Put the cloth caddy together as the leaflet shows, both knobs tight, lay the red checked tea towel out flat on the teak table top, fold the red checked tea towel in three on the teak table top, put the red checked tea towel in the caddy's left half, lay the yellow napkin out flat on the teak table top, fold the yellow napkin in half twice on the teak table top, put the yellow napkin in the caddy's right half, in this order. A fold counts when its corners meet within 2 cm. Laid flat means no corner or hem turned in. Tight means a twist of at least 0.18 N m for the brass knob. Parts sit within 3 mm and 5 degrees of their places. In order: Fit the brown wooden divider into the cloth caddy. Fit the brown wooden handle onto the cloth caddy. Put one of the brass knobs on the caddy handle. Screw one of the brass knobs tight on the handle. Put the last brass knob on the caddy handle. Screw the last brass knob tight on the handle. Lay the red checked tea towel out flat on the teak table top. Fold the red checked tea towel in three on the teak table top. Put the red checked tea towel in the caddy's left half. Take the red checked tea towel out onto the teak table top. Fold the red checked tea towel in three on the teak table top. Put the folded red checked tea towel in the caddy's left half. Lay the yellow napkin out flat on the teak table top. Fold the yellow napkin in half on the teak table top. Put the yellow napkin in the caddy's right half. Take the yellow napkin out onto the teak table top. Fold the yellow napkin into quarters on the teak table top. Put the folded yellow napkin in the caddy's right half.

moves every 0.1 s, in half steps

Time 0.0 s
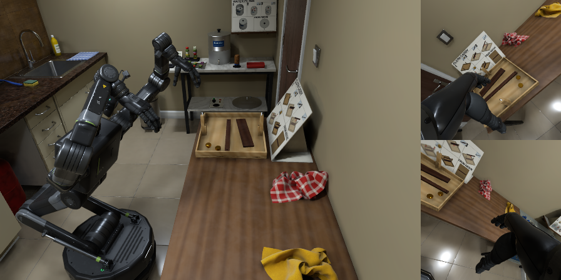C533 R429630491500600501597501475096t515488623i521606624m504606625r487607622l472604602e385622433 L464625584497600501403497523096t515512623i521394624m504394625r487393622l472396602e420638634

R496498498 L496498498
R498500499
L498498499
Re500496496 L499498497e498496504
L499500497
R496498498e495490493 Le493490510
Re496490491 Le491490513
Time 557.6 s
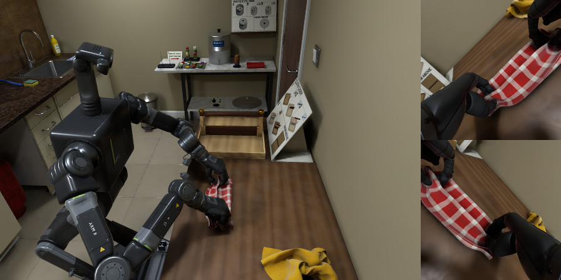C533 R496701434505600502598495520003t516542622i524560624m506559624r490543556l478542551e424676367 L497700486502600500403502522004t516460622i523441625m507441624r490457556l478458551e455679566

Ri499493498 L501508503t501487495i499508497
R501506498 L501506503
R501504498t501512495i499492498m500492497 L501502503
R501498498 L501496503
R500490500 L501488503501500498500
R498482499t500512495i498492497m500491496 L500480500m499507497
R497474501 L500474500
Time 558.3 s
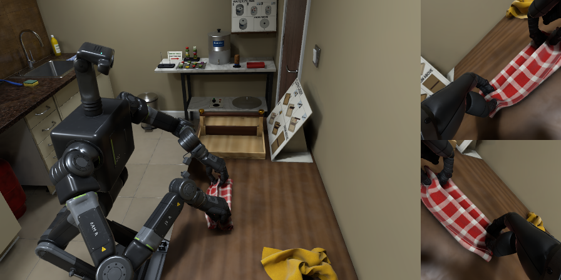C533 R496700434504600502598496520002t517542622i524559625m506558624r490543556l478542551e425676367 L498699486503600500403503522003t516460622i523441625m507441624r490457556l478458551e455678566

R497472501i498492497 L497472501t501487495
R499470502m499492497 L497472501i499509497
R498470499 L499472502
R498470499 L500470500
R498470499t501513495i499491497 L498470499
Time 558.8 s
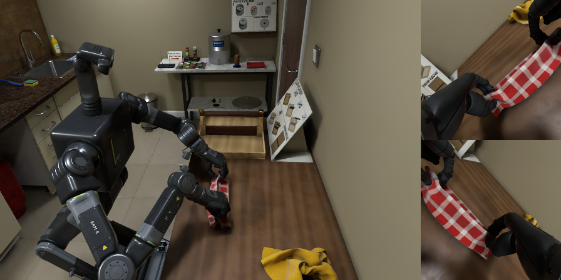C533 R496693434504600502598496520002t516542622i523559625m506558625r490543556l478542551e427673367 L498692486503600500403503522003t516460622i524442625m506442624r490457556l478458551e458676564

R500470500 L497472501
R500472500 L498474504
R498474499 L497474501
R497478501 L497476501
R497482501m500492496 L497480501
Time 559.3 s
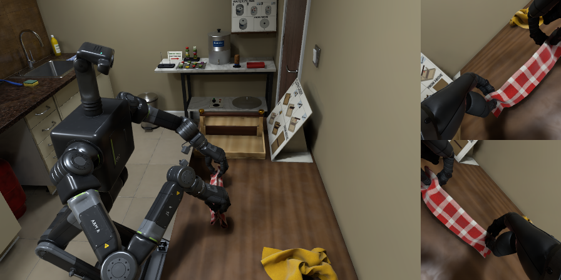C533 R496687434504600502598496520002t516542622i523559625m506558625r490543556l478542551e430671368 L497686486503600500403503522003t516460622i524442625m506442624r490457556l478458551e460674563

R497486501 L497486501
hold
hold
L499498502
hold
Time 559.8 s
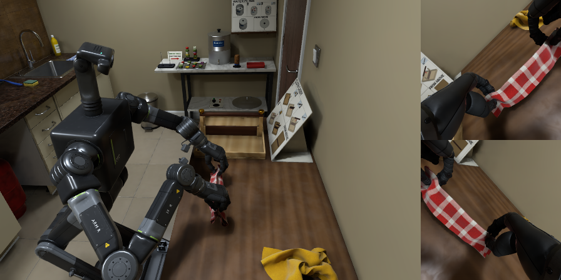C533 R496685434504600502598496520002t516542622i523559625m506558625r490543556l478542551e431671368 L497684486503600500403503522003t516460622i524442625m506442624r490457556l478458551e461673562

hold
hold
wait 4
R500490500 L499490502
R502480501 L501482503
R501468503498502499500 L504468505500502500500
